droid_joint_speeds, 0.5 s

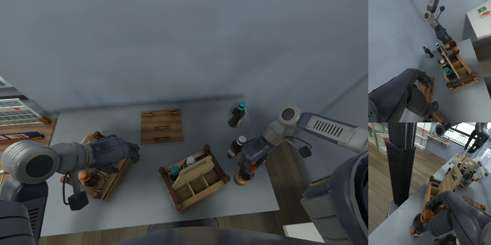R joints 77 70 -125 87 111 -69 -92, 261 -277 184, -29 -5 -96, -18 98 0, 19, tips 15 29 124, 24 63 125, 5 63 125, -10 40 60, -21 40 54. L joints -61 -31 64 138 55 -90 -34, 273 152 333, -1 0 -100, -53 85 0, 42, tips 15 -18 124, 24 -75 125, 6 -75 125, -10 -41 66, -21 -40 60. Torso joints 831. Base. Head -6 60. Camera 99 -8 855, 49 -5 -87, -10 -99 0

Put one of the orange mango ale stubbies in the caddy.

[0.05, 0.20, 0.12, 0.24, 0.10, -0.09, 0.14, 0.96, 0.000, 0.000, 0.000, 0.000, 0.000, 0.000, 0.000, 0.000, 0.000, 0.000, 0.002, -0.006, -0.001, 0.004, -0.006, -0.01, 0.01, 0.02, 0.00, 0.00, -0.02, 0.01, 0.56, 0.000, 0.000, 0.000, 0.000, 0.000, 0.000, 0.000, 0.000, 0.000, 0.000, 0.000, 0.000, 0.000, 0.000, 0.000, -0.003, 0.000, 0.000, 0.000, 0.00, 0.00]
